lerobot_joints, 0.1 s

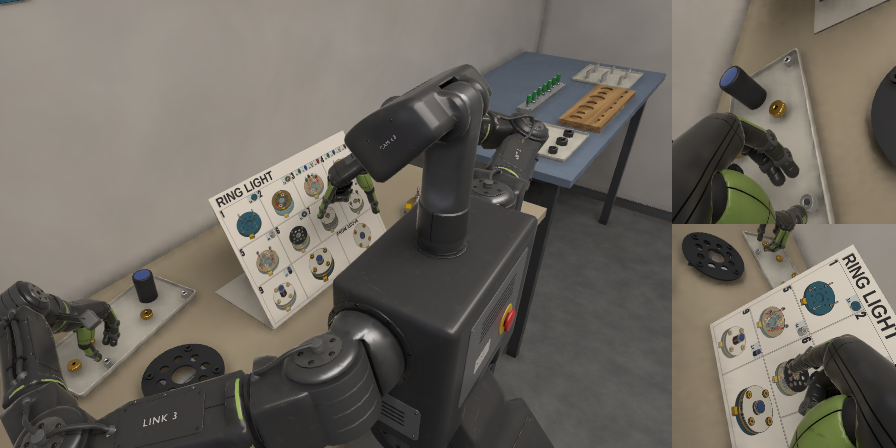R joints 91 85 -68 137 102 -68 10, 328 -230 1040, 0 2 -100, 71 71 1, 72, tips 15 -12 123, 15 105 124, 7 44 75, -10 40 66, -21 39 60. L joints 71 44 -67 69 101 -67 -49, 580 231 888, 0 0 -100, -40 92 0, 23, tips 15 -28 125, 24 -65 125, 7 -66 125, -10 -40 66, -21 -39 59. Torso joints 384. Base. Camera -192 519 1614, 50 -67 -55, -81 -58 -2
{"right_j1.pos": 91.0, "right_j2.pos": 85.3, "right_j3.pos": -67.8, "right_j4.pos": 137.1, "right_j5.pos": 102.0, "right_j6.pos": -68.3, "right_j7.pos": 9.8, "right_grip.pos": 74, "right_thumb_x.pos": 15.3, "right_thumb_y.pos": -11.9, "right_thumb_z.pos": 123.0, "right_index_x.pos": 14.9, "right_index_y.pos": 105.4, "right_index_z.pos": 123.6, "right_middle_x.pos": 6.6, "right_middle_y.pos": 43.8, "right_middle_z.pos": 74.9, "right_ring_x.pos": -10.3, "right_ring_y.pos": 39.9, "right_ring_z.pos": 66.5, "right_little_x.pos": -21.3, "right_little_y.pos": 38.7, "right_little_z.pos": 59.5, "left_j1.pos": 71.0, "left_j2.pos": 43.8, "left_j3.pos": -67.3, "left_j4.pos": 69.1, "left_j5.pos": 101.1, "left_j6.pos": -67.5, "left_j7.pos": -49.0, "left_grip.pos": 24, "left_thumb_x.pos": 14.8, "left_thumb_y.pos": -27.7, "left_thumb_z.pos": 124.5, "left_index_x.pos": 23.7, "left_index_y.pos": -65.3, "left_index_z.pos": 125.3, "left_middle_x.pos": 6.7, "left_middle_y.pos": -66.2, "left_middle_z.pos": 125.4, "left_ring_x.pos": -9.8, "left_ring_y.pos": -40.2, "left_ring_z.pos": 65.8, "left_little_x.pos": -21.4, "left_little_y.pos": -38.8, "left_little_z.pos": 59.4, "t1.pos": 384.2, "forward.pos": 0.0, "left.pos": 0.0, "turn_left.pos": 0.0}

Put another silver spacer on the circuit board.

{"right_j1.pos": 91.0, "right_j2.pos": 85.3, "right_j3.pos": -67.8, "right_j4.pos": 137.1, "right_j5.pos": 102.0, "right_j6.pos": -68.3, "right_j7.pos": 9.8, "right_grip.pos": 75, "right_thumb_x.pos": 15.8, "right_thumb_y.pos": -12.1, "right_thumb_z.pos": 122.9, "right_index_x.pos": 14.7, "right_index_y.pos": 105.7, "right_index_z.pos": 124.2, "right_middle_x.pos": 6.6, "right_middle_y.pos": 43.7, "right_middle_z.pos": 74.8, "right_ring_x.pos": -10.4, "right_ring_y.pos": 39.9, "right_ring_z.pos": 66.5, "right_little_x.pos": -20.9, "right_little_y.pos": 38.7, "right_little_z.pos": 59.3, "left_j1.pos": 70.6, "left_j2.pos": 43.9, "left_j3.pos": -67.2, "left_j4.pos": 69.0, "left_j5.pos": 101.1, "left_j6.pos": -67.2, "left_j7.pos": -49.4, "left_grip.pos": 24, "left_thumb_x.pos": 14.7, "left_thumb_y.pos": -27.5, "left_thumb_z.pos": 124.6, "left_index_x.pos": 23.8, "left_index_y.pos": -65.3, "left_index_z.pos": 125.2, "left_middle_x.pos": 6.7, "left_middle_y.pos": -66.1, "left_middle_z.pos": 125.4, "left_ring_x.pos": -9.8, "left_ring_y.pos": -40.2, "left_ring_z.pos": 65.8, "left_little_x.pos": -21.3, "left_little_y.pos": -38.8, "left_little_z.pos": 59.5, "t1.pos": 384.2, "forward.pos": -0.1, "left.pos": 0.0, "turn_left.pos": 0.0}
